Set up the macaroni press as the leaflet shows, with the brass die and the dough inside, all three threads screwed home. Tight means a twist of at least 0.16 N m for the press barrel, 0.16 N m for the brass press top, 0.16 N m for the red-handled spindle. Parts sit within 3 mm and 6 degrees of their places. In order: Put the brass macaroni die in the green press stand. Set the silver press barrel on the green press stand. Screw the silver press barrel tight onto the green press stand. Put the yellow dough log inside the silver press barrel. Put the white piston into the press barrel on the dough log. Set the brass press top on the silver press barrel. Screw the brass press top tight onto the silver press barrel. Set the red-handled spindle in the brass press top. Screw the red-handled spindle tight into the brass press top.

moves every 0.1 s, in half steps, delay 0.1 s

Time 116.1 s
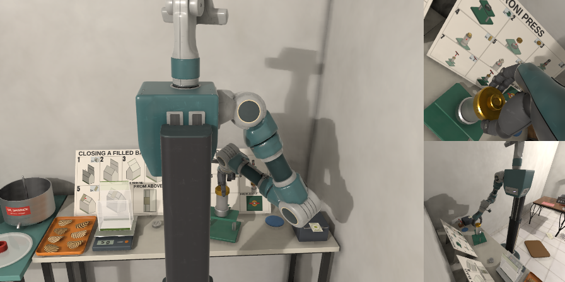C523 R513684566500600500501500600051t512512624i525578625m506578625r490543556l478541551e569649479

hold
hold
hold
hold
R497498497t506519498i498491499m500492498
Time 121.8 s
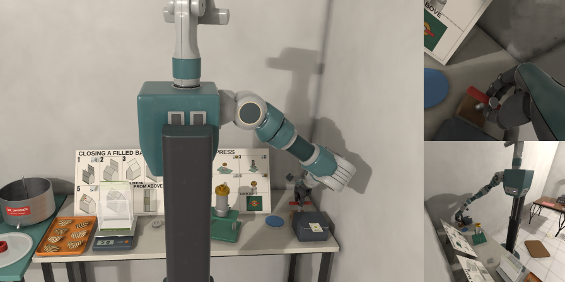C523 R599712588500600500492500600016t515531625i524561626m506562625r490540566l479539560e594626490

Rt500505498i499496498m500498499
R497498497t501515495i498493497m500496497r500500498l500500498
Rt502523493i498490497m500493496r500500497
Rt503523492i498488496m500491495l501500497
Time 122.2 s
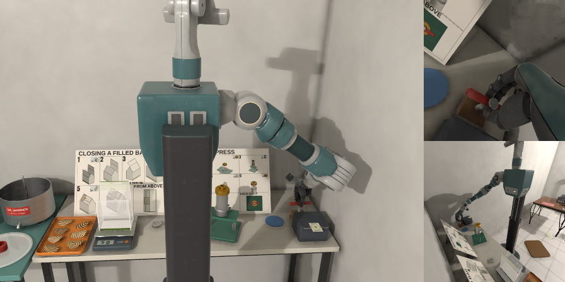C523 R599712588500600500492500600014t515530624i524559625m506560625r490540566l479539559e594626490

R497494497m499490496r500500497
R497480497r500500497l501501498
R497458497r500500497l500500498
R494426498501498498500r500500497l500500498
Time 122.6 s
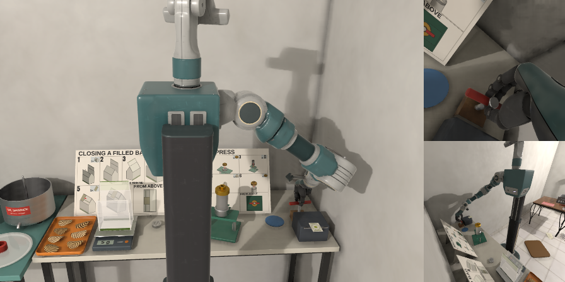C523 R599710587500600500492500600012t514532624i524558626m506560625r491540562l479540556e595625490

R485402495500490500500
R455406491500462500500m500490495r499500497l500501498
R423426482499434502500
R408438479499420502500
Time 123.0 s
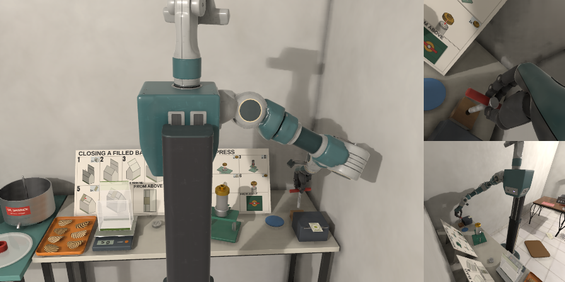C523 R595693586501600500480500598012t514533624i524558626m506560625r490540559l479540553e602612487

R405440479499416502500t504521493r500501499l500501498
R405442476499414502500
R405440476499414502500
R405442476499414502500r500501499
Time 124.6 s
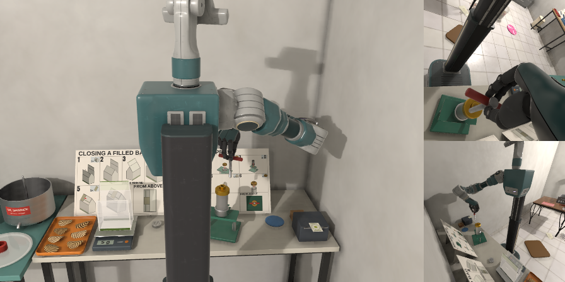C523 R521648567500600501449501414012t515532624i524558626m506560625r490543556l478541551e584614536

R480524493500482500500e492484519
R495516496e500492506
Re502496501
hold
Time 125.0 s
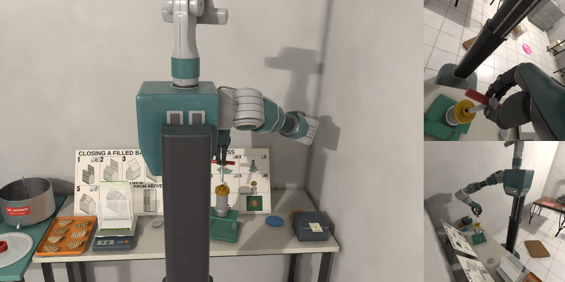C523 R513653565501600501472501404012t515532624i524558626m506560625r490543556l478541551e580610542

hold
hold
hold
R497500497
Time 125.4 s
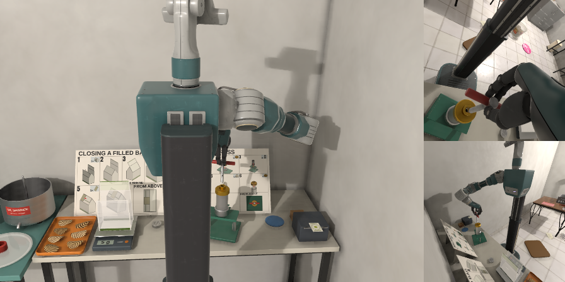C523 R513653565500600501471501404012t515532624i524558626m506560625r490543556l478541551e580610542

hold
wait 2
R501508493500510500500
R502516491500518500500
R502518491500514500500
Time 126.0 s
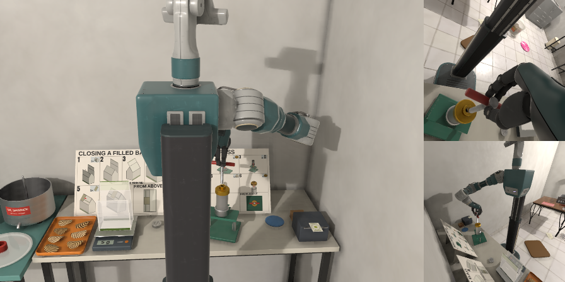C523 R513654564500600500467500406012t515532624i524558626m506560625r490543556l478541551e581611541

R498514496
R497512497
R497510497
hold
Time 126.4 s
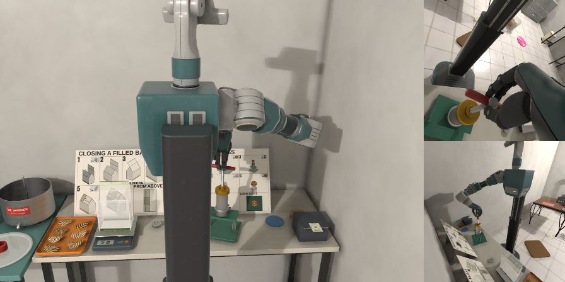C523 R513658564500600500463500407012t515532624i524558626m506560625r490543556l478541551e582612539

hold
R497498497
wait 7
Ri498490496m499492496
R497500497t502510497i499495498m500496498
R495502496500502500500t500499500i499500500m501500500
Ri500501500m500501500
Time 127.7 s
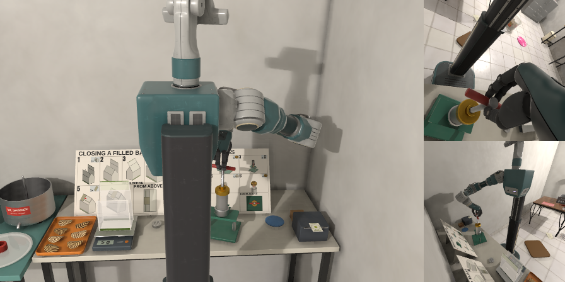C523 R513658564500600500463500407013t515531624i524558626m507560625r490543556l478541551e582612539

R496502499t500499500i500502500m500502500
R493502508t500499500i500503500m500503500
R490502515t500498500i500504500m500503500
R488500524t500493499i500511499m500509500r500499502l500499501
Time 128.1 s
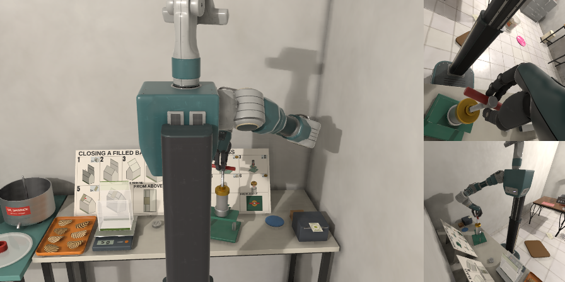C523 R513658565500600500462500407019t516529625i524562626m507563625r490543556l478541551e582612539

R487500528t500488500i500516499m499515500r500498506l500498505
R487500528t500485500i499519498m499520499r500498504l500499504
R490500521t500483500i498522497m499523498r500497504l500500504
R493500508t500483500i499515499m500518499r500498504l501499504
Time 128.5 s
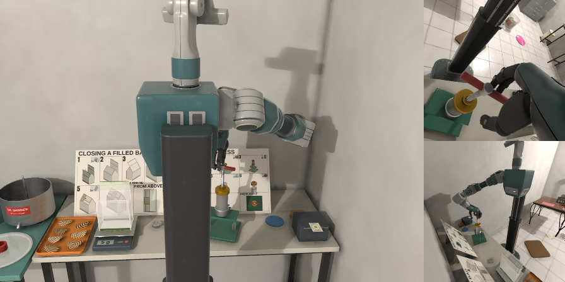C523 R510658571500600500462500407054t515515625i524584625m506583625r490541560l478540555e577613543

Rt500482500i500510501m500513501l501499504
Rt500487500i500507502
Ri500504501r500500502
R497498503r500501501
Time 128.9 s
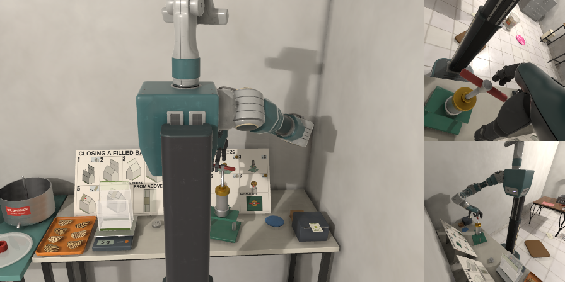C523 R510659571500600500462500407091t515494625i524600625m506600625r490539564l479539559e577613544

R494498529500498500500r500501501
R496496554r500501501e474482533
R521498565e487466531
R554498560
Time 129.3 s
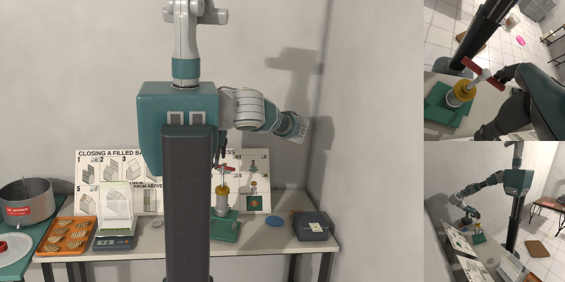C523 R509658579500600500463500407093t515493625i524602625m506601625r490540566l479539559e573612547

R578500522i500496501
R584500479
R561500439
R525498416
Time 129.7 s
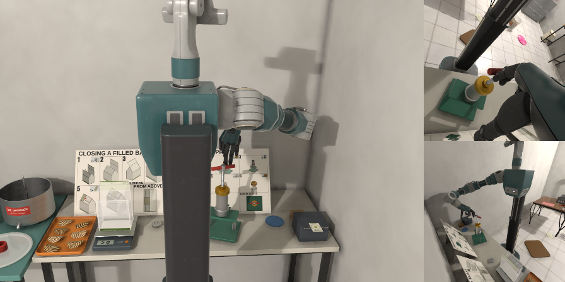C523 R525659582500600500463500407091t515493625i523599626m506600625r490540566l479539559e579607545

R475500418i501500500
R438502437i501501500
R415502477i500501500e468516528
R413502518m500502500e447516549
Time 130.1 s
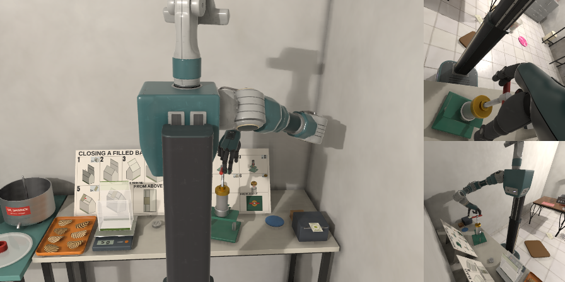C523 R522659568500600501463501407090t515493625i524599626m506599626r490540566l479539559e586608538

R439500559m500502500e442510553
R476500580
R523498575
R558500555
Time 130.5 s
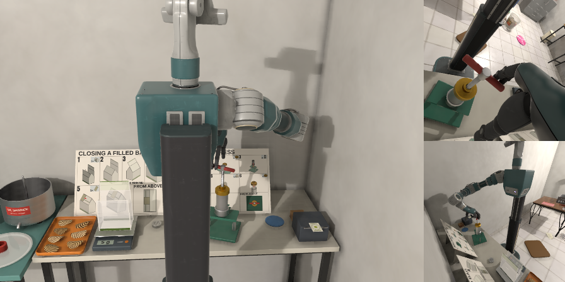C523 R510659580500600500463500407093t515493625i524602625m507601626r490540566l479539559e574610548

R581500517m500499500
R582500475i501497501
R556500435
R518498415
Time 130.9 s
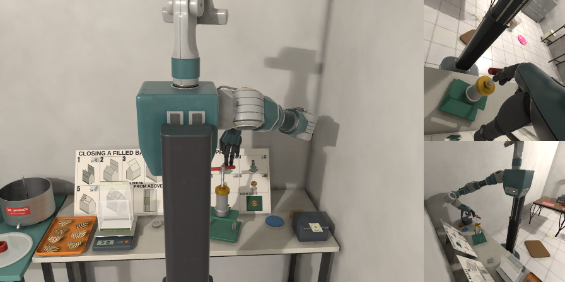C523 R526659582500600500463500407091t515493625i523599626m507601626r490540566l479539559e580607544

R470500419e525498471
R433502440e496506502
R414502484i500501500
R417500526
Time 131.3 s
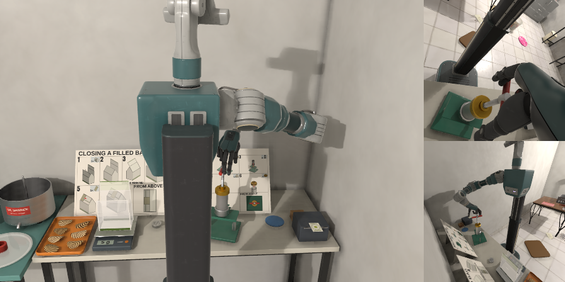C523 R519660567500600500463500407091t515493625i524599626m507599626r490540566l479539559e586607538

R444500562m499502500
R482500579
R528500572m498500500
R564500552i499498500m499499500
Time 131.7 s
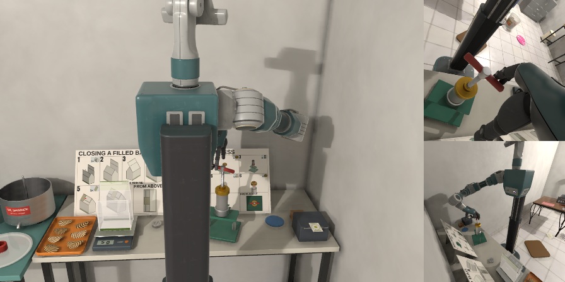C523 R510660581500600500463500407094t515493625i524602625m506601626r490540566l479539559e574610548

R583500511i500497500m500499500
R580500468i500497500
R550500430i501499500
R510498414e549488452
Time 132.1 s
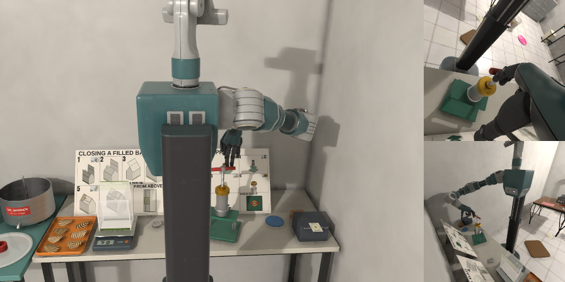C523 R526660581500600500463500407091t515493625i523598625m506601626r490540566l479539559e580608544

R464500422i501501500
R429500447i500501500
R411502490i500501500
R417502532m500502499
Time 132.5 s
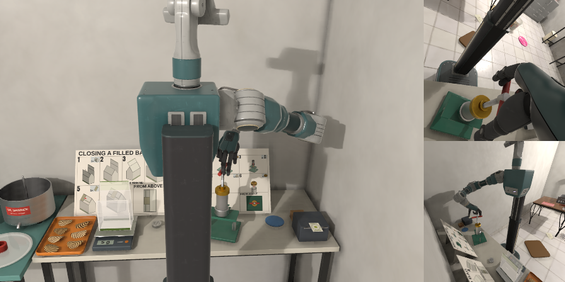C523 R518660567500600500463500407091t515493625i524600625m507599626r490540566l479539559e585608538

R450500565499502502500
R490500579500506500500
R539500568502512501500
R576500544502514501500
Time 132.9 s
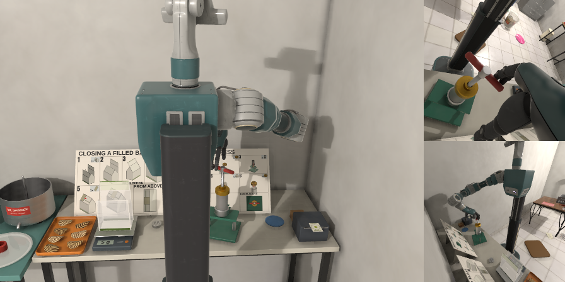C523 R510660579500600499462499408093t515493625i524602625m507601625r490540566l479539559e574611548

R592500500501516498500m500499501e554478462
R583500458501516498500i501496501
R549498424501516498500
R510498408500516500500
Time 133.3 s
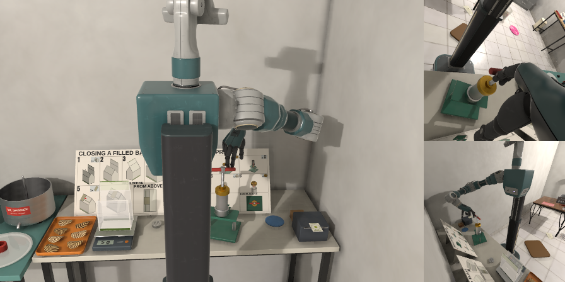C523 R528661580500600500450500414091t515493625i523598626m507600626r490540566l479539559e584607540

R466500420500516500500i501501500
R435502444500516500500i500502500
R429500481500514500500m500503499
R444500507500512500500
